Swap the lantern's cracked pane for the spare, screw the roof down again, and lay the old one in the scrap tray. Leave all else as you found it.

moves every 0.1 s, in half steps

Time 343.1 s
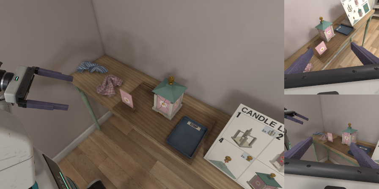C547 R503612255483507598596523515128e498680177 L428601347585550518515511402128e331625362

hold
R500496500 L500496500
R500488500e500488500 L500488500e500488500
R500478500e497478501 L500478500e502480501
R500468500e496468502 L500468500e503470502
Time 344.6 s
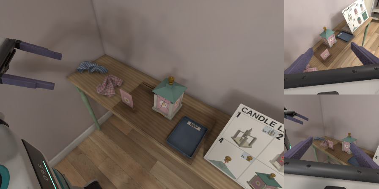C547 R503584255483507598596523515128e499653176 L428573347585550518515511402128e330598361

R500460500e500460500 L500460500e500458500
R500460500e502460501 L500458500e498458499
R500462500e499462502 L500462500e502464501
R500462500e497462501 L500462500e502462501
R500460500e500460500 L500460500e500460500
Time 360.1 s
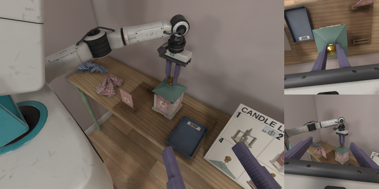C547 R525562276483507598596523515128e520630197 L531624385500600500417500556029e457566375

L500500500500392500500
L500500500500392500500
L501500498500392500500
L501500498500392500500
L503500499500392500500
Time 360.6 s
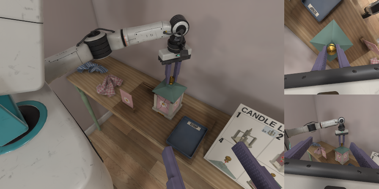C547 R524562276483507598596523515128e520630197 L531624385500600500409500459029e457568375

L503500499500392500500
L503500499500392500500
L503500499500392500500
L504500500500392500500
L504500500500392500500
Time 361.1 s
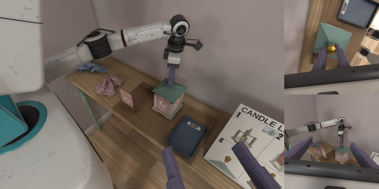C547 R524562276483507598596523515128e520630197 L530624384499600500488499401029e457568374

L504500500501392498500
L504500500501392498500
L503500502501392498500
L503500502501392498500
L505500503500392500500
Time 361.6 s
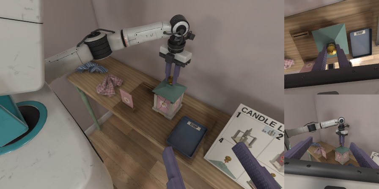C547 R525562276483507598596523515128e520630197 L530624384500600499579500438029e457569375

L503500502500392500500
L503502502501392498500
L502502504500390500500
L502500504500390500500
L502500504502392501500
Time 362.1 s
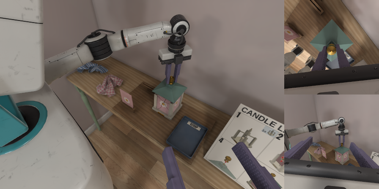C547 R525562276483507598596523515128e520630197 L531624384500600499593500535029e457569374

L501500503502392501500
L501500503500392500500
L501500503500392500500
L501500503500398500514e501510498
L501500503500432500512
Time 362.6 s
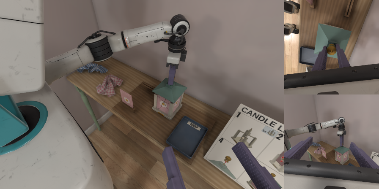C547 R525562276483507598596523515128e520630197 L531624384500600500530500595029e458570374

L499500502500478500500
L499500502500538500500
L499502502500586500500
L500502500500604500500
L500500500500608500500
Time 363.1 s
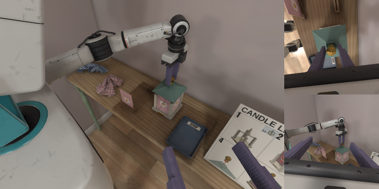C547 R525562276483507598596523515128e520630197 L531625384500600500573500569041e458570374

L501498498500608500500
L500500500500608500500
L500500500500608500500
L500500500501608498500
L500500500501608498500
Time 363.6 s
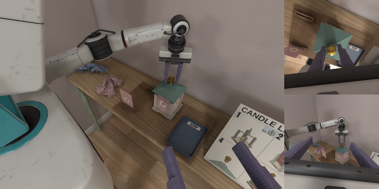C547 R525562276483507598596523515128e520630197 L531624384500600500596500473041e458569374

L502500501500608500500
L502500501500608500500
L500500500500608500500
L500500500500608500500
L500500500500608500500
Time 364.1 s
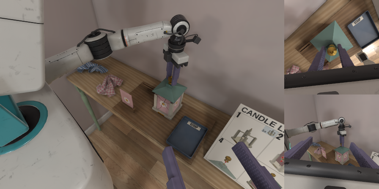C547 R525562276483507598596523515128e520630197 L531624384500600500536500407041e457568374

L500500500500608500500
L500500500500608500500
L500500500500608500500
L500500500500608500500
L500500500500608500500
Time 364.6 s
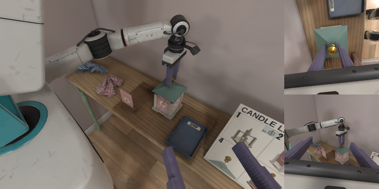C547 R525562276483507598596523515128e520630197 L531625385500600500431500427041e457568374

L500500500500608500500
L500500500500606500500
L500500500500606500500
L500500500500608500500
L500500500500608500500
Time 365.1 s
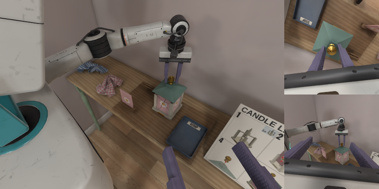C547 R525562276483507598596523515128e520630197 L531625385500600500401500510041e457567375

L500498500500608500500
L500498500500608500500
L501500498500608500500
L501502498502602501482
L500500500502566501500
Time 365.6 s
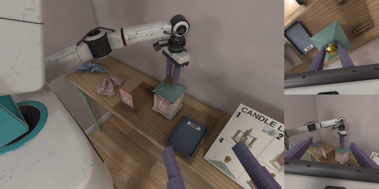C547 R525562276483507598596523515128e520630197 L531624384500600501461500592041e457567374

L500500500500528500500
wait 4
L499500502500500500493
L499500502500500500504
hold
hold
hold
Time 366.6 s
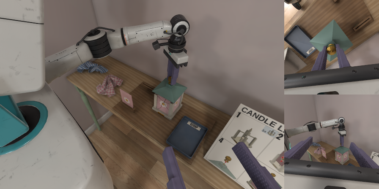C547 R525562276483507598596523515128e520630197 L531624384500600500467500595029e457567374

L500500500500454500500
L500500500500410500500
L500500500500394500500
L500500500500392500500
L500500500500392500500
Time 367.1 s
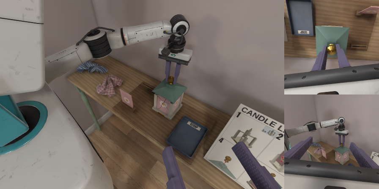C547 R525562276483507598596523515128e520630197 L531624385500600500407500538029e457567375

L500500500500392500500
L501500498500392500500
L501500498500392500500e504510498
L501500498500392500500
L503500499500392500500
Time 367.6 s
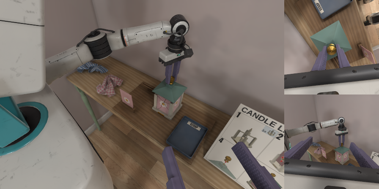C547 R524562276483507598596523515128e520630197 L530624385500600500420500440029e457568375

L503500499500392500500
L503500499500392500500
L503500499500392500500
L504500500500392500500
L504500500500392500500
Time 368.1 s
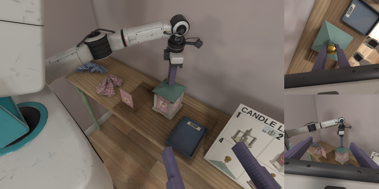C547 R524562276483507598596523515128e520630197 L530624384499600500509500400029e457568374

L504500500501392498500
L503500502501392498500
L505500503501392498500
L505500503501392498500
L505500503501392498500
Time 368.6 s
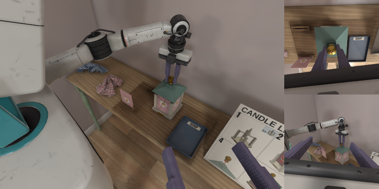C547 R524562275483507598596523515128e520630197 L531624384500600499590500456029e457569374

L502500504500392500500
L502500504500392500500
L502500504502392501500
L502500504502392501500
L501500503500392500500
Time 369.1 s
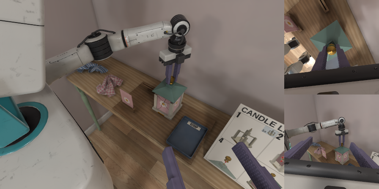C547 R525562276483507598596523515128e520630197 L531624384500600500585500553029e458569374

L500500504500392500500
L501500503500392500500
L499500502502398501515e501510498
L499500502500432500512
L499500502500478500500
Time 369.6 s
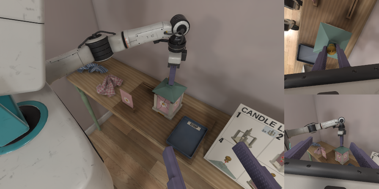C547 R525562276483507598596523515128e520630197 L531624384501600500520500598029e458570374

L499500502500538500500
L499500502500584500500
L500500500500604500500
L501500498500608500500
L501500498500608500500
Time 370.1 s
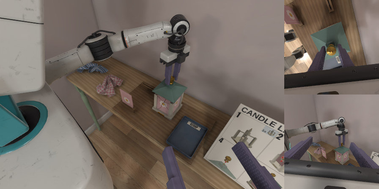C547 R525562276483507598596523515128e520630197 L531624384500600500585500552041e458570374

L500500500500608500500
L499500502500608500500
L500498500500608500500
L500498500500608500500
L500500500500608500500
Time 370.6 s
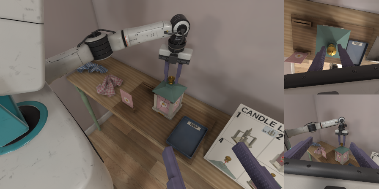C547 R525562276483507598596523515128e520630197 L531624384500600500589500454041e458568374

L500502500500608500500
L500500500498608499500
L502500501498608499500
L502500501500608500500
L501500498500608500500
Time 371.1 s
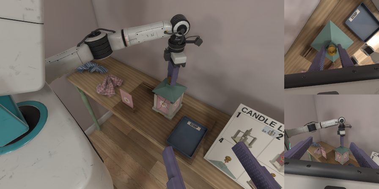C547 R525562276483507598596523515128e520630197 L531624384500600499517500401041e458568374

L500500500500608500500
L499500502500608500500
L500500500500608500500
L500500500500608500500
L500500500500608500500
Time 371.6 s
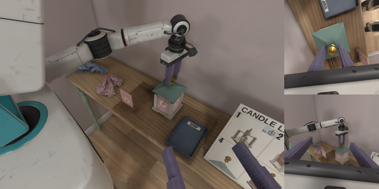C547 R525562276483507598596523515128e520630197 L531624385499600500418500443041e457567374

L500500500500608500500
L500500500500608500500
L500500500500606500500
L500498500500606500500
L500498500500608500500
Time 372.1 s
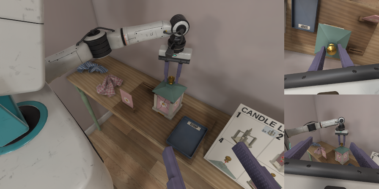C547 R525562276483507598596523515128e520630197 L531624385500600501408500540041e457567375

L500500500499608502500
L501502498499608502500
L501500498500602500482
L500500500500566500500
L499500502500528500500
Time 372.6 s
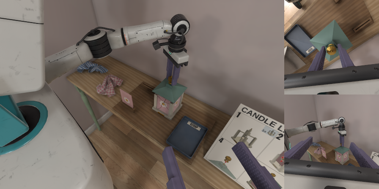C547 R525562276483507598596523515128e520630197 L531624384500600500466500594041e457566374

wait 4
L500500500500500500494
hold
hold
L500500500500456500500
L500500500500410500500
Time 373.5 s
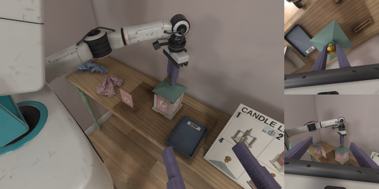C547 R525562276483507598596523515128e520630197 L531624384500600500463500593029e457566374

L500500500500392500500
L500500500500392500500
L500500500500392500500
L500500500500392500500
L500500500500392500500
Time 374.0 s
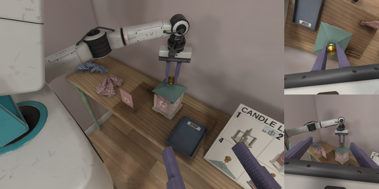C547 R525562276483507598596523515128e520630197 L531624385500600500400500508029e457567375

L501500498500392500500e506510499
L501500498500392500500
L503500499500392500500
L503500499500392500500
L503500499500392500500
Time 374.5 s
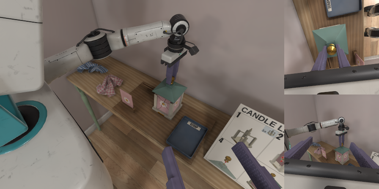C547 R524562276483507598596523515128e520630197 L531624385500600500433500426029e457568375

L503500499500392500500
L503500499500392500500
L504500500500392500500
L503500502500392500500
L503500502500392500500
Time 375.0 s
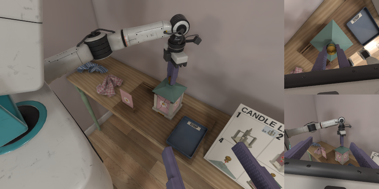C547 R524562276483507598596523515128e520630197 L530624384500600499539500408029e458568374

L503500502501392498500
L503500502501392498500
L502500504500392500500
L502500504500390500500
L502500504500390500500
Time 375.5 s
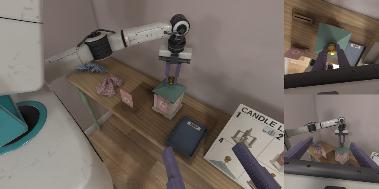C547 R525562275483507598596523515128e520630197 L531624384500600499597500475029e458569374

L502500504500392500500
L501500503500392500500
L501500503500392500500
L501500503500392500500
L501500503502392501500
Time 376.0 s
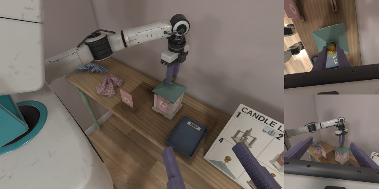C547 R525562276483507598596523515128e520630197 L531624384501600500572500570029e458569374

L501500503500398500515
L499500502500432500512
L499500502500478500500
L500500500500536500500
L500500500500580500500
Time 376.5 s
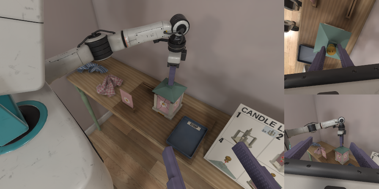C547 R525562276483507598596523515128e520630197 L531624384501600500531500595041e458569374

L500500500500598500500
L500500500500602500500
L500500500500604500500
L500500500500602500500
L500500500500602500500
